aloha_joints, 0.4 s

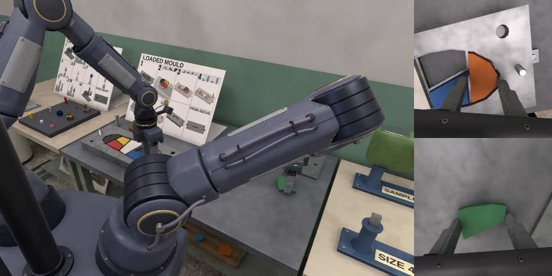R joints 61 46 45 90 -60 60 -89, 449 -452 820, 0 0 -100, 100 10 0, 66. L joints -37 50 -11 102 -14 39 6, 419 -1 847, 0 0 -100, -57 -82 1, 48. Torso joints 505. Base. Camera -252 -375 1391, 82 22 -53, 27 -96 1
[-0.640, 0.875, -0.195, 1.777, -0.239, 0.683, 0.098, 0.43, 1.059, 0.809, 0.789, 1.565, -1.042, 1.045, -1.554, 0.60, 0.505, 0.000, 0.000, 0.000]

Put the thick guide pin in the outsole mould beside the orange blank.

[-0.598, 0.835, -0.218, 1.748, -0.232, 0.733, 0.088, 0.30, 1.002, 0.737, 0.779, 1.639, -1.003, 1.041, -1.340, 0.51, 0.505, 0.000, 0.000, 0.000]
